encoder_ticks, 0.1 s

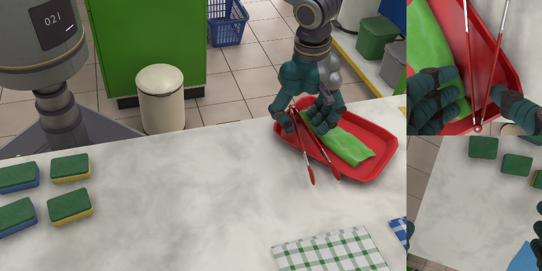R joints 43 26 3 97 -23 46 -96, 523 -663 276, 0 0 -100, 34 94 0, 202, tips 0 -119 232, 37 116 235, 0 116 235, -37 116 235. L joints -4 83 -11 42 -16 52 56, 933 142 45, 9 6 -99, -71 -69 -11, 51, tips 0 41 232, 37 -38 235, 0 -38 234, -37 -37 234. Torso joints 237. Camera 1102 -658 797, -37 58 -72, 85 53 0
2538,2344,2083,3154,1786,2567,955,202,0,-119,232,37,116,235,0,116,235,-37,116,235,1997,2993,1918,2527,1866,2640,2689,51,0,41,232,37,-38,235,0,-38,234,-37,-37,234,237

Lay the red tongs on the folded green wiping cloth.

2538,2344,2083,3153,1786,2567,954,202,0,-119,232,37,116,235,0,116,235,-37,116,235,1996,2997,1912,2516,1874,2648,2720,50,0,41,232,37,-38,235,0,-38,234,-37,-37,234,237
